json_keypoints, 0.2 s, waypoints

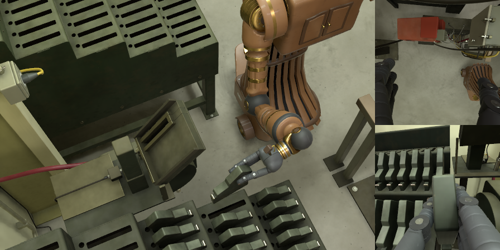R 562 -529 1071, 13 -97 -20, -99 -13 0, 21, tips 0 -9 154, 23 30 158, 0 29 158, -23 29 158. L 362 684 1293, 17 1 -98, 0 -100 -1, 126, tips 0 76 145, 23 -74 147, 0 -74 147, -23 -74 147. Camera 1061 -843 2698, -41 12 -90, 38 92 -5
{"right": {"points": [546.6, -412.3, 1094.2, 582.2, -526.3, 1070.7, 542.0, -531.6, 1070.6], "thumb": [0.0, -8.7, 154.0], "index": [23.0, 29.7, 157.9], "middle": [0.0, 29.5, 157.9], "ring": [-23.0, 29.3, 157.9]}, "left": {"points": [341.4, 683.3, 1411.1, 362.1, 610.9, 1292.5, 362.1, 757.0, 1293.3], "thumb": [0.0, 75.7, 144.9], "index": [23.0, -74.1, 146.5], "middle": [0.0, -74.1, 146.5], "ring": [-23.0, -74.1, 146.5]}}

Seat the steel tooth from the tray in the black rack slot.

{"right": {"points": [570.2, -411.6, 1048.8, 587.5, -529.4, 1029.4, 561.8, -530.5, 1029.7], "thumb": [0.0, 59.8, 100.7], "index": [23.0, -26.0, 139.4], "middle": [0.0, -31.5, 135.4], "ring": [-23.0, -25.9, 138.9]}, "left": {"points": [341.4, 684.0, 1411.8, 362.1, 611.6, 1293.2, 362.1, 757.7, 1294.0]}}
